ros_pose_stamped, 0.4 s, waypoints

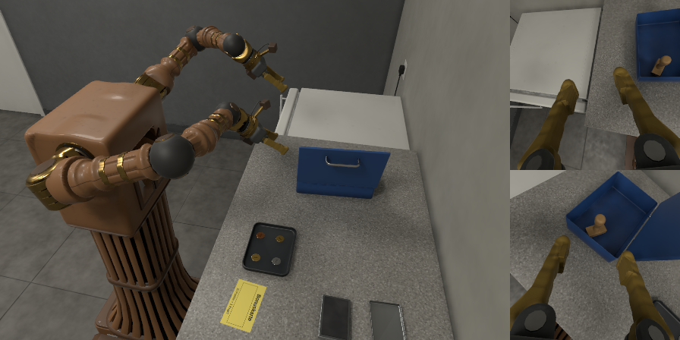R 504 166 170, 63 42 -65, 56 -83 0, 66. L 472 386 268, 70 24 -67, 32 -95 0, 50. Camera 655 -760 814, -18 76 -63, 97 23 -1
right_pose: {position: {x: 0.5043, y: 0.1663, z: 0.1695}, orientation: {x: -0.869, y: -0.264, z: -0.400, w: 0.121}}
right_gripper: {position: 0.0657}
left_pose: {position: {x: 0.4720, y: 0.3858, z: 0.2676}, orientation: {x: -0.901, y: -0.148, z: -0.403, w: 0.069}}
left_gripper: {position: 0.0502}

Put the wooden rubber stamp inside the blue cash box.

right_pose: {position: {x: 0.5000, y: 0.1648, z: 0.1716}, orientation: {x: -0.871, y: -0.264, z: -0.397, w: 0.120}}
left_pose: {position: {x: 0.4722, y: 0.3860, z: 0.2675}, orientation: {x: -0.901, y: -0.148, z: -0.402, w: 0.069}}
